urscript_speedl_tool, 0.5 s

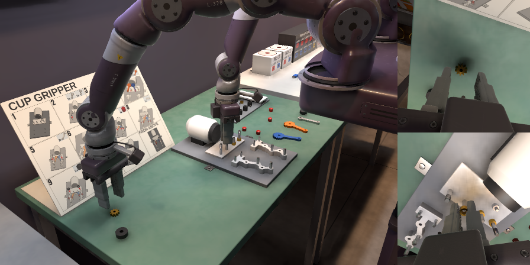R 71 510 917, 0 100 -1, -22 1 98, 13. L -222 522 663, 1 100 0, 52 0 85, 39. Base. Camera 571, -1 47 88, 100 2 0

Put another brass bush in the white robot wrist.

speedl(in_tool([-0.001, 0.000, 0.009, 0.00, 0.00, 0.00]), a=5) # right
rq_move(255) # right
speedl(in_tool([0.000, 0.000, 0.000, 0.00, 0.00, 0.00]), a=5) # left
rq_move(150) # left
set_base([0.000, 0.000, 0.000])
